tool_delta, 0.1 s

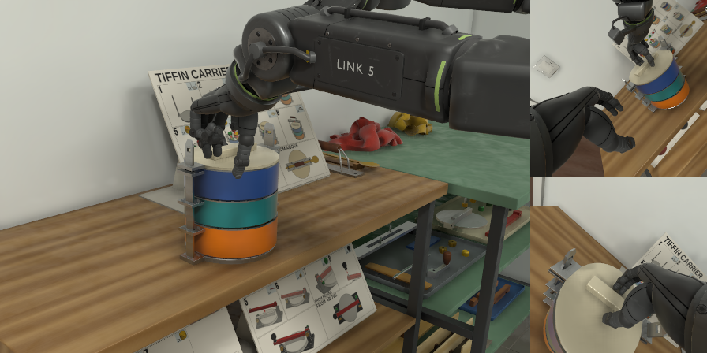R -45 240 940, -2 100 -1, -75 -1 66, 41, tips 13 11 105, 20 64 105, 5 65 105, -8 34 55, -18 33 50. L -44 200 718, -12 98 15, 59 19 -79, 46, tips 13 -10 105, 20 -69 105, 6 -69 105, -8 -34 56, -18 -33 50. Base. Camera 414, 1 29 96, 100 -3 0

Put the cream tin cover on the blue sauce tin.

R500499492500500500503t499497500i500500500m500499500r500500500l500500500 L500500500t500500500i500500500l500500500 B500500500
